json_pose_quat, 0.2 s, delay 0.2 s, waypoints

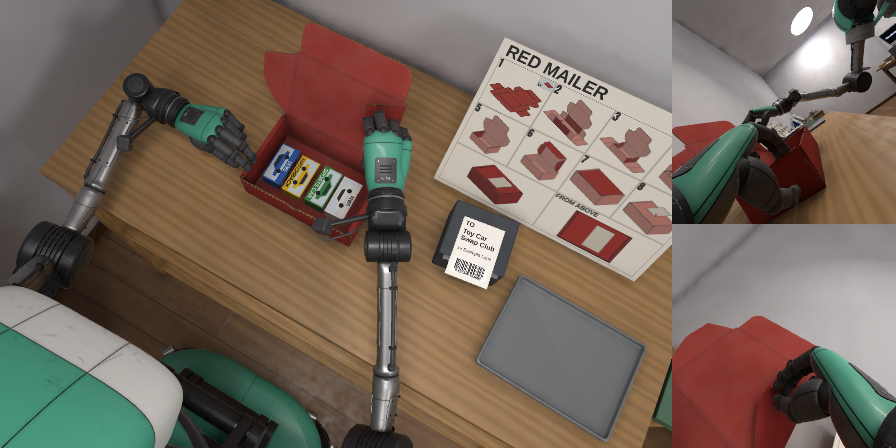R 676 -51 163, 72 42 -56, 48 28 83, 2, tips 15 38 124, 24 56 125, 6 54 124, -10 40 66, -22 39 60. L 543 152 62, 2 -74 -67, 0 67 -74, 46, tips 15 -18 124, 24 -78 126, 6 -78 125, -10 -40 66, -22 -39 59. Base. Camera 234 -216 960, 30 16 -94, 49 -87 2
{"right": {"position": [0.676, -0.051, 0.163], "rotation": [0.234, 0.442, 0.764, 0.408], "gripper": 0.002, "thumb": [0.015, 0.038, 0.124], "index": [0.024, 0.056, 0.125], "middle": [0.006, 0.054, 0.124], "ring": [-0.010, 0.040, 0.066], "little": [-0.022, 0.039, 0.060]}, "left": {"position": [0.543, 0.152, 0.062], "rotation": [0.010, -0.002, 0.914, -0.405], "gripper": 0.046, "thumb": [0.015, -0.018, 0.124], "index": [0.024, -0.078, 0.126], "middle": [0.006, -0.078, 0.125], "ring": [-0.010, -0.040, 0.066], "little": [-0.022, -0.039, 0.059]}, "base": [0.000, 0.000, 0.000]}

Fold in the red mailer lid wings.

{"right": {"position": [0.679, -0.051, 0.161], "rotation": [0.233, 0.443, 0.764, 0.407], "gripper": 0.005, "middle": [0.006, 0.060, 0.128], "ring": [-0.010, 0.040, 0.065], "little": [-0.021, 0.039, 0.060]}, "left": {"position": [0.543, 0.151, 0.048], "rotation": [0.002, -0.004, 0.922, -0.387], "gripper": 0.031, "thumb": [0.015, -0.017, 0.124], "index": [0.022, -0.059, 0.122], "middle": [0.007, -0.066, 0.123], "ring": [-0.010, -0.040, 0.065], "little": [-0.021, -0.039, 0.059]}}
